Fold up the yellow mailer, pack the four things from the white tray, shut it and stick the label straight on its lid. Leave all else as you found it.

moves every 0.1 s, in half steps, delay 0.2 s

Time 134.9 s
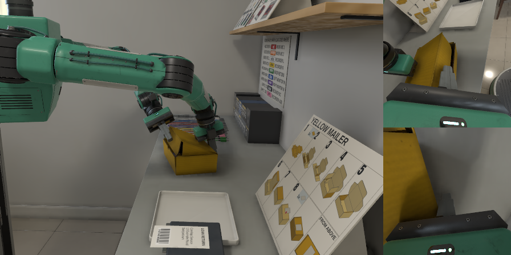C515 R530610552528596507593471524000e491524464 L486592542546557432413544477000e416522651

L498504501
hold
hold
hold
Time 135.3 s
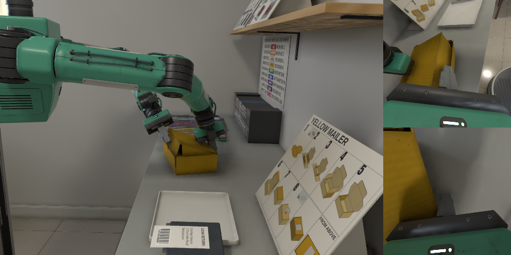C515 R530610552529595507592470524000e491524465 L485594541546558432412543477000e417524651

R504508500501500494500 L493490500
R509510504502498492500 L486480497
R509512504504498491500 L495466496503498498500
R508512502504500491500 L509462499508496497500
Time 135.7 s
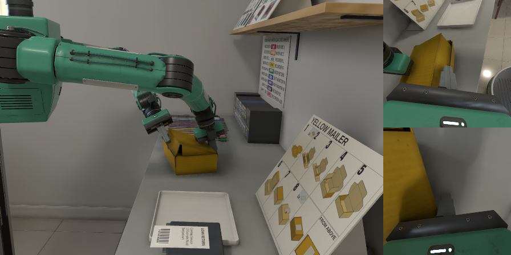C515 R531611553531595508592468525000e491524465 L483592541546558432412543477000e416523652

R506510498502500492500 L525474503512492500500
R505502497 L536494505515490502500
R510478494 L532520506518490510500
R516448488 L517538501520490516500
